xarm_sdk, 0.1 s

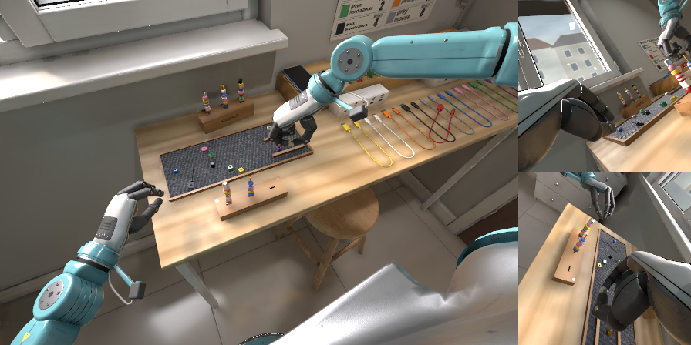R 479 -295 95, -4 -6 -100, 49 87 -7, 1, tips 17 35 106, 18 57 107, 6 45 64. L 519 22 55, 50 -64 -59, -54 30 -78, 2, tips 15 -38 124, 21 -55 125, 4 -56 125. Base. Camera 167 -36 521, 52 -29 -80, -49 -87 0
right.set_servo_cartesian([479.0, -294.6, 95.0, -175.8, -0.1, 150.6])
right.set_gripper_position(11)
right.move_thumb(17.5, 34.7, 105.6)
right.move_index(18.5, 57.0, 107.5)
right.move_middle(6.4, 44.8, 64.1)
left.set_servo_cartesian([519.3, 21.5, 54.6, -126.8, -11.4, -133.9])
left.set_gripper_position(21)
left.move_thumb(14.8, -38.0, 124.2)
left.move_index(21.0, -55.3, 125.3)
left.move_middle(4.2, -55.6, 125.4)
base.move(0.0, 0.0, 0.0)

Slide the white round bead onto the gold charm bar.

right.set_servo_cartesian([469.9, -259.5, 103.0, -176.3, -0.1, 143.6])
right.set_gripper_position(0)
right.move_thumb(17.6, 37.3, 104.6)
right.move_index(18.5, 54.4, 106.0)
right.move_middle(6.4, 44.9, 64.0)
left.set_servo_cartesian([519.3, 21.5, 55.0, -126.8, -11.3, -133.9])
left.move_thumb(14.6, -38.5, 124.3)
left.move_index(21.0, -55.5, 125.4)
left.move_middle(4.3, -55.9, 124.9)
base.move(0.1, -0.2, 0.0)
